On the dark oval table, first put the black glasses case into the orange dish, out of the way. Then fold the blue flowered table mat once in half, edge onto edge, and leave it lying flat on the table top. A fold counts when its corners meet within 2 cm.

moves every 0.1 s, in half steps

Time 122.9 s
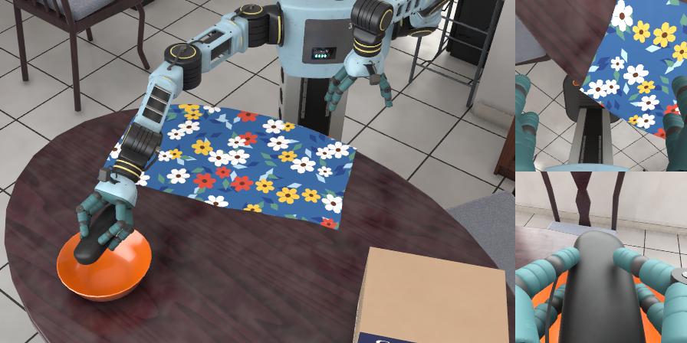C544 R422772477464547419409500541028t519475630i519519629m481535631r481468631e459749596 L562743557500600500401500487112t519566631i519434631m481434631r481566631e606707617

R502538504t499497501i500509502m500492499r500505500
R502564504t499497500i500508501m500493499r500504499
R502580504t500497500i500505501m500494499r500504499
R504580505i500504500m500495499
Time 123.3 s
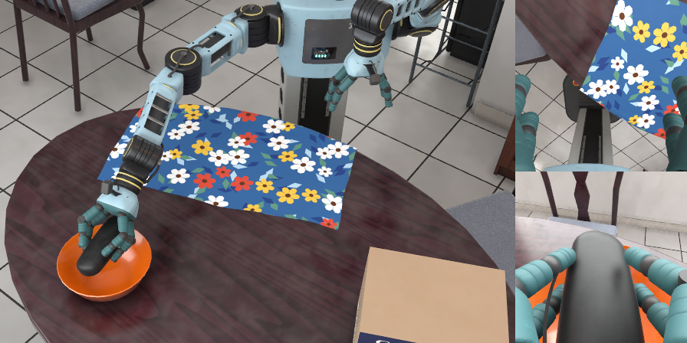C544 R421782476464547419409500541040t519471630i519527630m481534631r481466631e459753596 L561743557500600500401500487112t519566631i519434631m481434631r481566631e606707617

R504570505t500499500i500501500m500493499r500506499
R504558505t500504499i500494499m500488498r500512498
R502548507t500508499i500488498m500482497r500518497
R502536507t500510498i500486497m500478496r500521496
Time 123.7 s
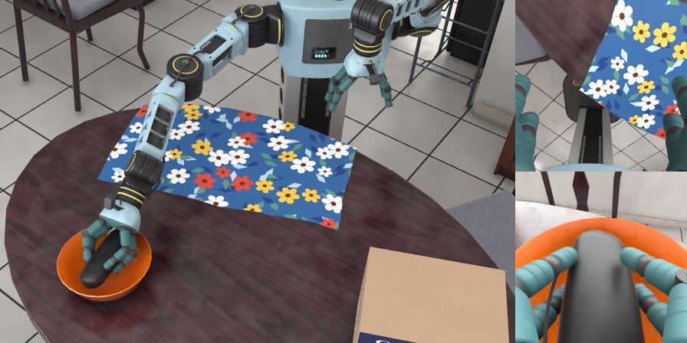C544 R421792476464547419409500541033t519473630i519523630m481534631r481467631e460757595 L561743557500600500401500487112t519566631i519434631m481434631r481566631e606707617

Rt500506499i500493498m500482496r500516497
Rt499501500i500502501m500485498r500511498
Rt499498500i500507502m500488498r500508499
Rt500497501i500509502m500491499r500506499
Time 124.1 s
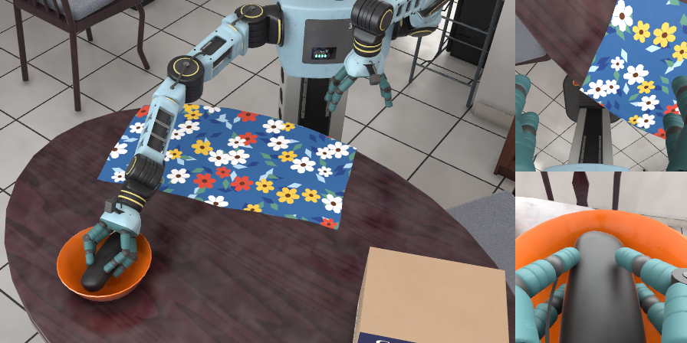C544 R421794477464547419409500541030t519475630i519520629m481535631r481468631e460758595 L562743557500600500401500487112t519566631i519434631m481434631r481566631e606707617

Rt500497500i500508501m500492499r500505499
Rt500497501i500506501m500493499r500504500
Rt500497501i500505501m500494500r500503500
R504496505
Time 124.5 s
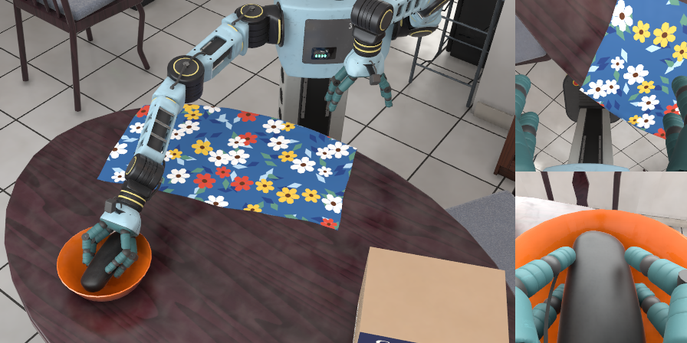C544 R421794477464547419409500541040t519471631i519528631m481535632r481466631e460758595 L561743557500600500401500487112t519566631i519434631m481434631r481566631e606707617

R505494506t499500500i500499500m500492499r500506499
Rt500502499i500496499m500490498r500509498
Rt500504499i500494499m500488498r500511498
Rt500503499i500496499r500510498
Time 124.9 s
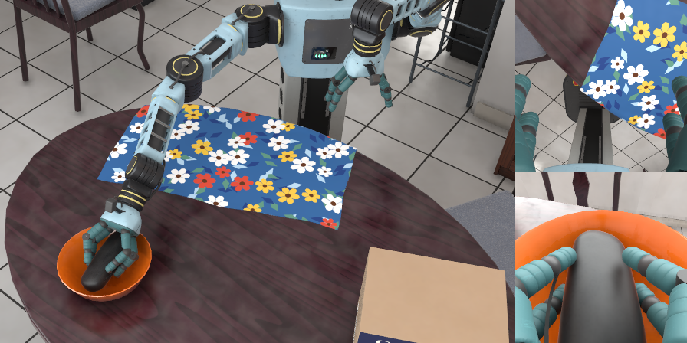C544 R422794477464547419409500541035t519472630i519524630m481535632r481467631e459758596 L561743557500600500401500487112t519566631i519434631m481434631r481566631e606707617

Rt500501500i500499500m500490498r500508499
Rt500499500i500502500m500492498r500506499
Ri500504501m500492499r500505500
Rt500496501i500507501m500496500r500501500
Rt500490501i500513501m500503500r500495500
Rt500487501i500516501m500507500r500491500
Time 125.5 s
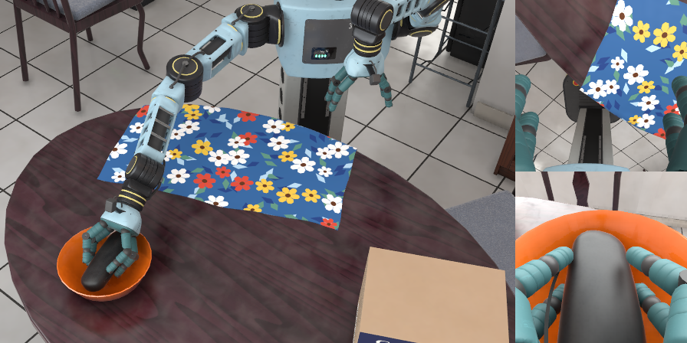C544 R422794477464547419409500541046t519468631i519530631m481536631r481466631e459758596 L562743557500600500401500487112t519566631i519434631m481434631r481566631e606707617

Rt500489500m500508500r500491500
Rm500507500r500493500
R502498504m500503500r500497500
hold
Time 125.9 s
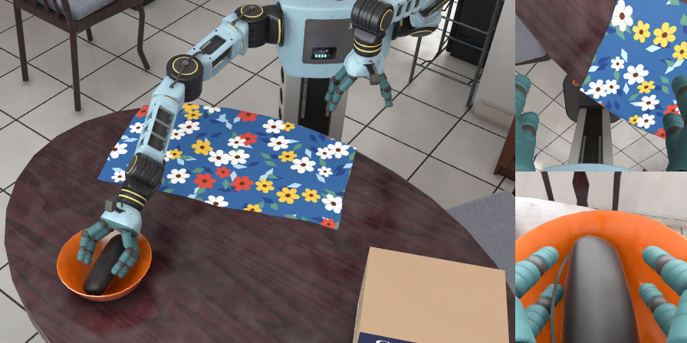C544 R422794477464547419409500541069t519457631i519542632m481543631r481457631e459758596 L562743557500600500401500487112t519566631i519434631m481434631r481566631e606707617

hold
hold
R508470516 L502508507500494500500t500488500i500512500m500512500r500488500
R513442527 L501516508500488500500
R517412545 L502522511500482500500t500489500i500511500m500511500r500489500
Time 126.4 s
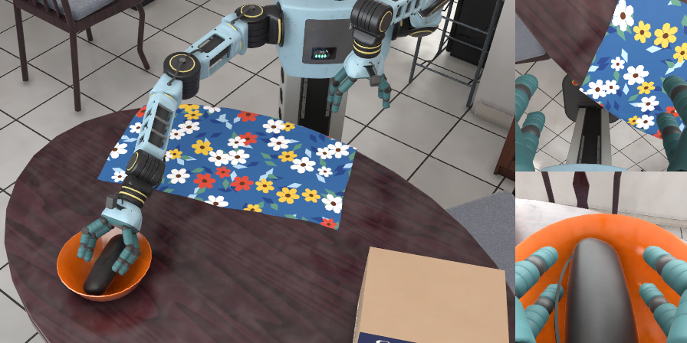C544 R422791478463547419409500541069t519457631i519542631m481543631r481457631e456756598 L561744557500600500401500484098t519557632i519442632m481442632r481558632e607707617

R519398561501502498500 L502526514499480502500t500489499i500510499m500510499r500489499
R519410579503510492500 L503530517499476502500t500489500i500511500m500511500r500489500
R516434593509518484500 L501536518500472500500t500489500i500511500m500511500r500489500
R510462604511526478500 L501538518500470500500t500495500i500505500m500505500r500495500
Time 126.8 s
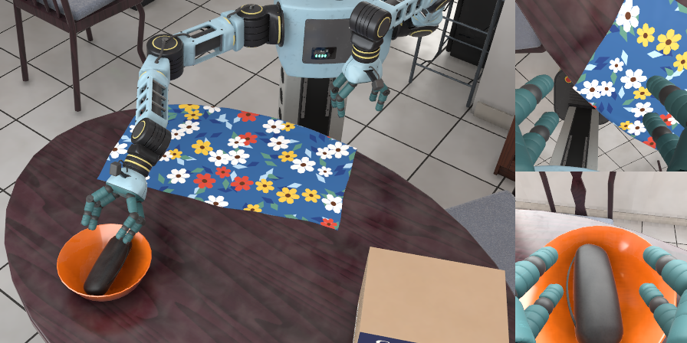C544 R425777489462549422411502545069t519457631i519543631m481543631r481457631e446751609 L561749559500600500404500471073t519544631i519455631m481455631r481545631e610705618

R506484611513530472500 L501538516500470500500t500497500i500504500m500504500r500496500
R502498616514534471500 L501538516500472500500t500497500i500504500m500504500r500495500
R502506618515536469500 L500538517500470500500t500488499i500518499m500518499r500482499
R503510621515536469500 L500538517500472500500t500495500i500507500m500507500r500493500
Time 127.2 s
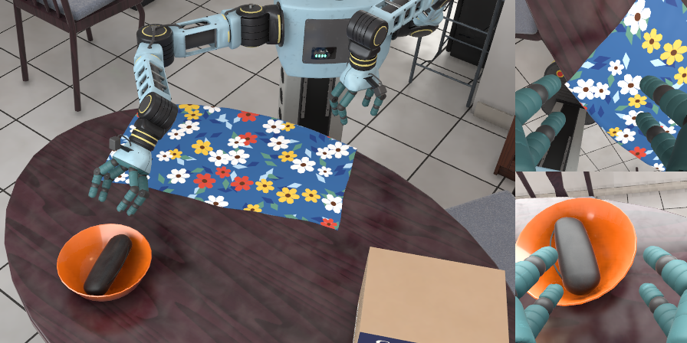C544 R425776508457560433422512561070t519457631i519543631m481543631r481457631e439751621 L561756562500600500410500456059t519537631i519462631m481462631r481537631e612704619

R502510623515536469500 L501538518500470500500t500503500i500498500m500498500r500503500
R502510623517536470500 L501538518499470502500
R501512624517536470500 L501538518499470502500
R502512623517536470500 L501538516500470500500e507500500
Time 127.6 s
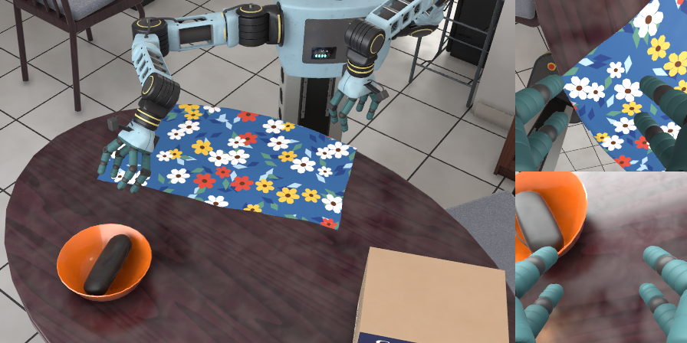C544 R425778528456572447438519576070t519457631i519543631m481543631r481457631e435752631 L561762564500600500419500441062t519539631i519461631m481461631r481539631e613702620

R501512624517536470500 L501538516500472500500e504502498
R499512623518536469500 L501538516500472500500e503502500
R500512622516536467500e492520558 L500538517500470500500e501502498
R500512622515536469500e495524558 L500538517500470500500e496498502
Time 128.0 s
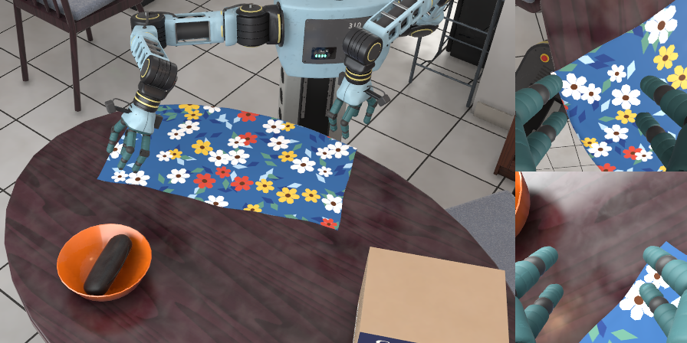C544 R425780546460582460455521587070t519457631i519543631m481543631r481457631e433754642 L561768566500600500429500430063t519540631i519460631m481460631r481540631e614702621

R502512623515536469500 L500538517500470500500
R502514626518536469500 L500538517500472500500
R500514629518538469500 L501536516498472499500
R500514629518538469500 L501538516498472499500e498502499
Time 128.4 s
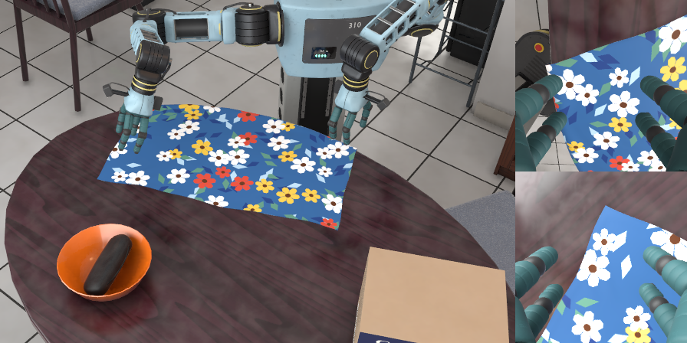C544 R425783568469592475480519596070t519457631i519543631m481543631r481457631e432758653 L560775569500600500443500418063t519540631i519460631m481460631r481540631e613702621

R499514626516538467500e510514572 L500538517500470500500e505506494
R501512624516536467500e512500578 L500538517499470502500e505508494
R499512623516536467500e517482585 L500538517499472502500e498504496
R499512623516536467500e523466594 L500536517500472500500
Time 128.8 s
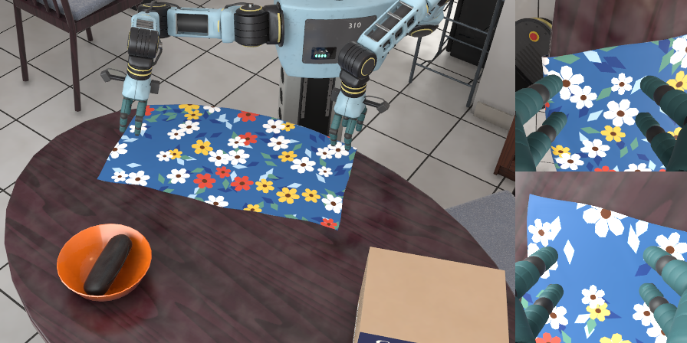C544 R425786589482598488503512599070t519457631i519543631m481543631r481457631e434760667 L560782571500600500458500409063t519540631i519460631m481460631r481540631e614703621

R500510622515534469500e529454593 L501534516500474500500
R500508609515532473500e534446585 L501530513500476500500
R500506592511526478500e534446569 L502524511500480500500
R501502560508518486500e524460545 L501516508
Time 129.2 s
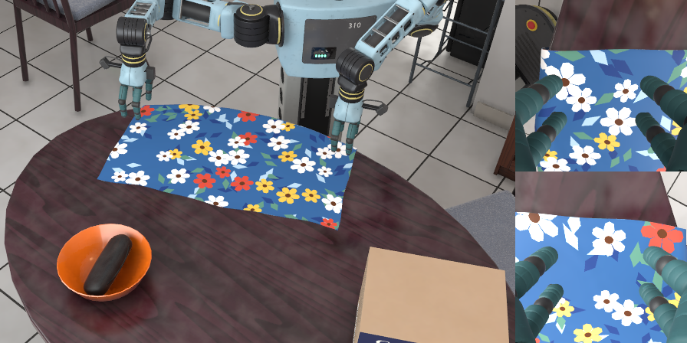C544 R425788605495600497520504598070t519457631i519543631m481543631r481457631e440752681 L560787573500600500470500405063t519540631i519460631m481460631r481540631e612703621

R501500533
hold
hold
R502498501501500498500
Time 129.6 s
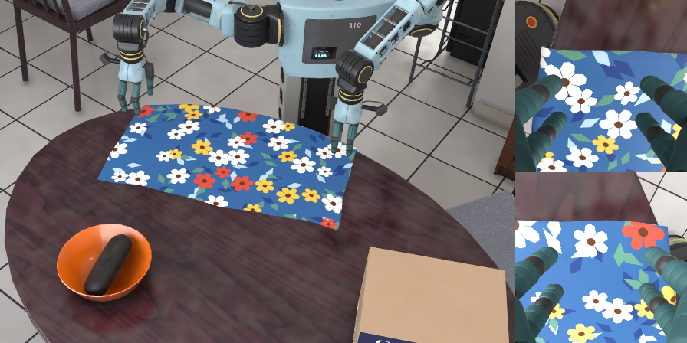C544 R425788611500600500526501596070t519457631i519543631m481543631r481457631e441750684 L560788574500600500474500404063t519540631i519460631m481460631r481540631e612703621

R502498501
hold
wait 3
R500500500 L503498502
hold
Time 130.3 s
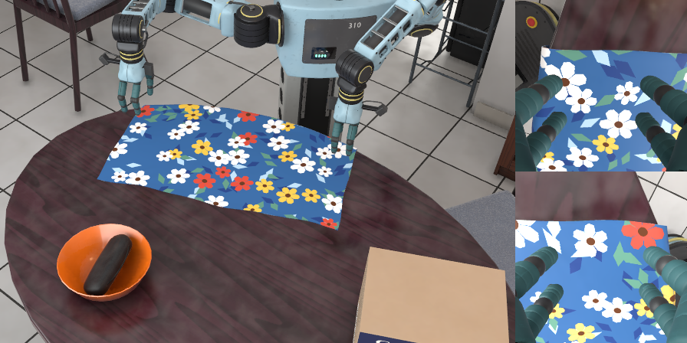C544 R425788611500600500526500597070t519457631i519543631m481543631r481457631e441750684 L560788574500600500474500404063t519540631i519460631m481460631r481540631e612703621

hold
R502500501 L502498504
hold
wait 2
R500526503t500503500i500495500m500496500r500505500 L502528501
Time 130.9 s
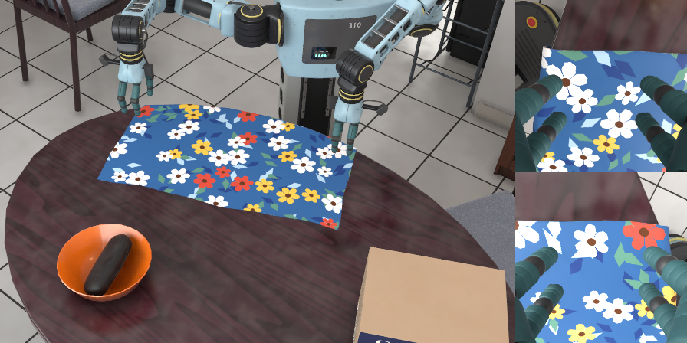C544 R425788611500600500526500597070t519457631i519543631m481543631r481457631e441749684 L560788574500600500474500404063t519540631i519460631m481460631r481540631e612702621

R500556503t500515499i500478498m500478498r500522498 L500558503e495520476
R502574501t500505500i500493500m500492500r500508500 L500576503e498532466
R502574501t500498500i500504500m500503500r500497500 L499576502e495532466
R502562501i500510500 L500564503e496530472
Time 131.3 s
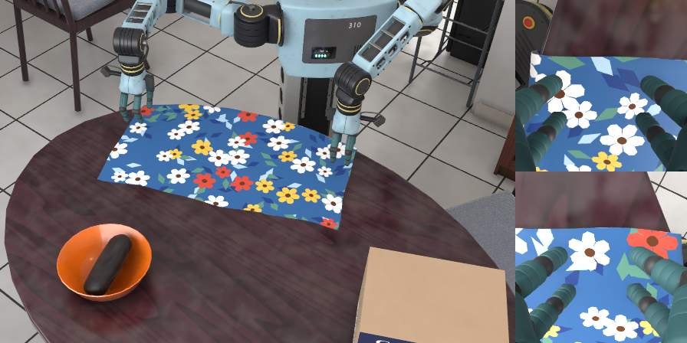C544 R425797611501600500526499597050t519465631i519531631m481532631r481469631e442750685 L560797574500600500473501404063t519540631i519460631m481460631r481540631e612706617

R500548503 L500550503e498524479
R500538503 L501540506e501522481
R500532503 L500532503e503520482
R503522502 L500522503
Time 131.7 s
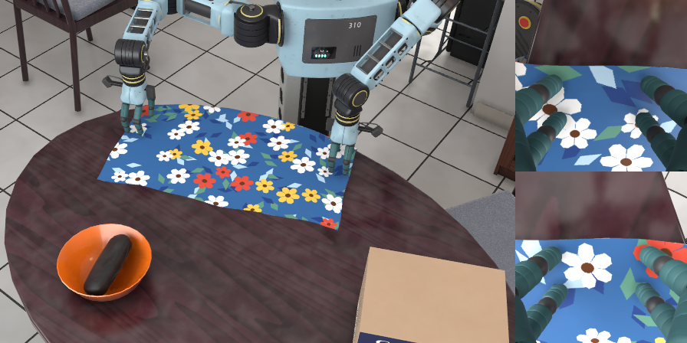C544 R425806611501600500526500596063t519460631i519540631m481540631r481461631e442751685 L560806574500600500473500404063t519540631i519460631m481460631r481540631e612710613

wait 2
Rm500501500
hold
Rt499501500 Li500499500m500499500
Ri500501500
Rr500499500 L502504501
Ri500502500m500502500
hold
